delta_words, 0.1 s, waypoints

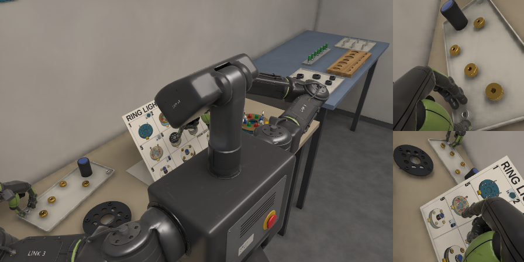R -15 574 840, -1 100 -1, -100 -1 -2, 72, tips 15 -12 123, 15 105 124, 7 44 75, -10 40 66, -21 39 60. L -578 749 683, 0 100 0, -28 0 -96, 21, tips 14 -29 124, 23 -64 126, 6 -65 125, -10 -40 66, -21 -39 60. Base. Camera 1614, -1 55 83, 100 2 0

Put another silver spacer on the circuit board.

R right 1 up 1 tipaway 0 open 1t501500500i500500501m500500500r500500500l500500500 L down 5 tipaway 0 open 1t500499500i500500500m500500500r500500499l500500500 B500501500
